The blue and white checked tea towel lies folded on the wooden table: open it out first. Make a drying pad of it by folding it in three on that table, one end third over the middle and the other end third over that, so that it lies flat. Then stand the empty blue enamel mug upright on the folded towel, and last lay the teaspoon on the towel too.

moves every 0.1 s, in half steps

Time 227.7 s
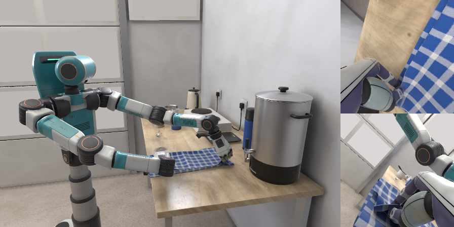C516 R483640500494584554483446582000t516542623i521552620m504547623r488548620l472550606e417594455 L571639515539582542482462591000t519445618i520435623m504457621r488449620l472447607e482589558

hold
hold
hold
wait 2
R498498496503504501500t504530482i499485494m501493496r500502500l500502500e494498487 L501500497502498504500t500483489i500518495m501503498r500498500l500499500
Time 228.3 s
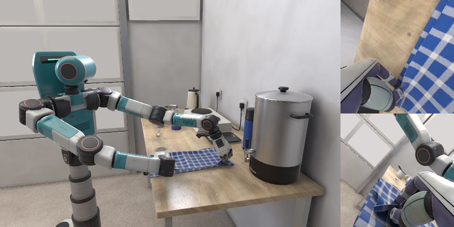C516 R483640500494584554483445582000t516542623i521552620m504547623r488548620l472550606e417594455 L571639516539582543481462590000t520445618i520435623m504457621r488449620l472447607e482589558

R497498493504508500500t501512492i500499499m500505499r499508501l499509502e487504475 L502502495506498508500t498501498i501509498m500492501r499490501l500493501
R497500488504510500500t499490499i500512502m500517500r500516501l499516502 L502502490508498509500t496520503i501499500m500476504r500487500l500485501
R495502489504510500500t498483500i501516503m500520501r500520500l500516501 L499500487508496509500t496527504i501495500m500478502r500486500
R496500486504512500500t499480501i499515502m500518501 L497498484t495529504i500493501m501480500r501492499l501489500
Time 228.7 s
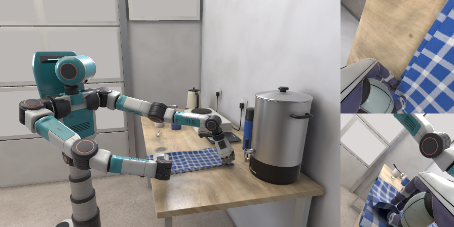C516 R483640498498582557489443581018t515531622i522565623m504565623r487566620l471566608e413596449 L571640514532582548482456588017t516466621i521432623m504435624r488435620l472433608e482581546

R498498479504512500500t500489501m500509500l502505500 L493494479505500502500t498516502i500495500m501491499r500493499l501493500e489454439
R498494470503514501500i499503500r500502499l501505500 L491494475504500498500t499506500m500496499e493482464
R496492467502514499500 L491490469500502496500i500500499e499518503
R496488465499516498500t500501500 L489490474498502494500t500499500m500501500e505546537
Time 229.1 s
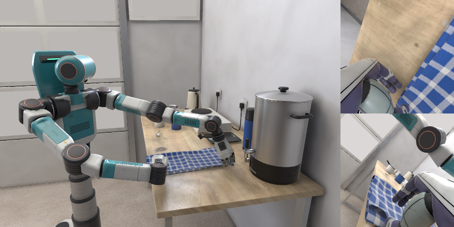C516 R483639491505581559498441581031t515524622i521570623m504571623r487570619l472572608e408597442 L570638508534581549482455587032t515476622i521430623m504429623r488430619l473428608e480578539

R495484463496518500500m500499500 L486484478493502494500
R493476459492520501500 L482474484488498497500
R491466460487522501500 L482462493483496496500
R487456460484524503500 L480460513481492495500
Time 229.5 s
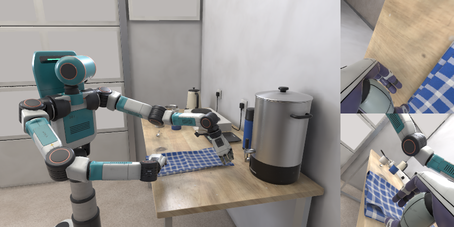C516 R481633482513585550512448585030t515525622i521570623m504570623r487570619l472572608e399595430 L566632504536584541479464591031t515475622i521430623m504430623r488430619l473427608e481587551

R483448461484526503500e447456434 L479462531478488494500
R479446466485526505500e447448438 L478466551475484493500
R477450473485524505500 L480474559476484495500
R485470485490516502500 L487484541484490498500
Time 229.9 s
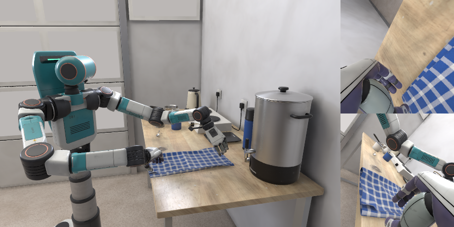C516 R478622474519591537529459586030t515525622i521570623m504570623r487570619l472572608e388585416 L562626515536588530468481593031t515475622i521430623m504430623r488430619l473428608e479596572

R492490497
R499500498 L500500500500500500500
hold
L499498498
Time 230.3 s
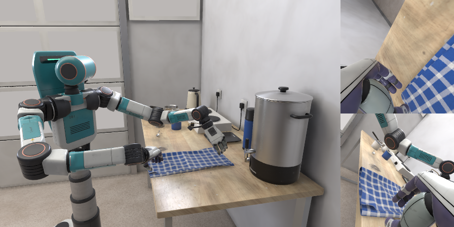C516 R477622474519591536530459586030t515525622i521570623m504570623r487570619l472572608e386584415 L562626515536589530467482593031t515475622i521430623m504430623r488430619l473428608e479597575

hold
hold
R485492487499508503500 L498508520491502510500t500504500i500496501m500496500r500496500l500496500
R474482476496516506500 L498516545482504519500t500508500i500493501m500492500r500492500l500493499
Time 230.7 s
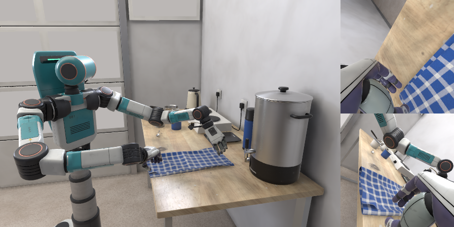C516 R476621472519592535535461585030t515525622i521570623m504570623r487570619l472572608e384583414 L561627517532591525469485594035t515477622i521427623m504428623r488427619l473425608e479597575

R468478472495518504500 L496518552477504523500t500510500i500490500m500490500r500490500l500492499
R470480472495518504500 L499518548478504525500t500511500i500490500m500489500r500489500l500492498
R469480470496518506500e458462474 L498522546478504525500i500492500l500492498
R469480470496518506500e457462477 L498524545479504522500
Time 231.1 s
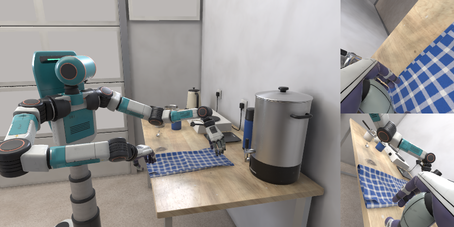C516 R469617465520594529548465581030t515525622i521570623m504570623r487570619l472572608e375577408 L560632527515599508474496596058t515489622i521415623m504416623r487416619l473415606e478597581

R469478470496520506500 L499530542482504519500
R469480470494520507500 L499536533487504516500
R469480470494518507500 L501538522492502512500
R470480472496518506500 L501532513496502506500
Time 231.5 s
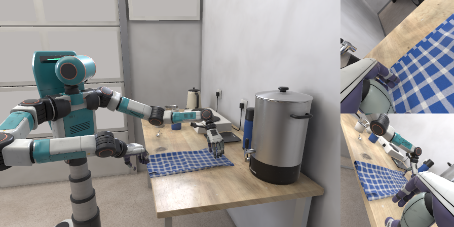C516 R463613458519596522561471574030t515525622i521570623m504570623r487570619l472572608e365570404 L560640533504600499476502597060t515489622i521415623m504415623r487415619l473413605e478597580

R470480472496518506500 L501526506
R473480473495516504500 L498520501500500500500
R484488483497510503500 L498512501
R493496494 L500504500
